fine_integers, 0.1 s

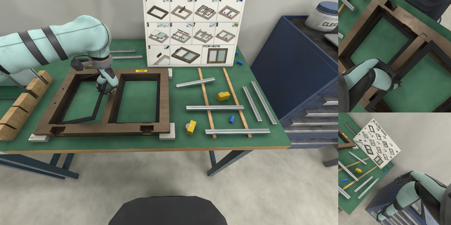R 366 -417 349, 0 0 -100, 100 0 0, 81, tips 13 -10 103, 18 89 104, 3 89 105. L 542 238 56, 0 70 -72, 1 72 70, 3, tips 13 -33 104, 17 -49 106, 4 -47 108. Base. Camera 184 -2 430, 56 -2 -83, -3 -100 1
36626,-41690,34888,-22196,-22191,13,8060,1262,-1026,10333,1784,8897,10428,339,8946,10526,54224,23769,5582,-87,-29085,-11796,268,1280,-3282,10446,1666,-4884,10601,357,-4735,10757,0,0,0

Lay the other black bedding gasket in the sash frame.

36637,-41640,34907,-22197,-22187,32,8060,1259,-1023,10334,1785,8896,10429,338,8944,10527,54250,23878,5203,-63,-29796,-10005,884,1281,-2682,10446,1666,-5384,10601,457,-5235,10657,5,-5,0
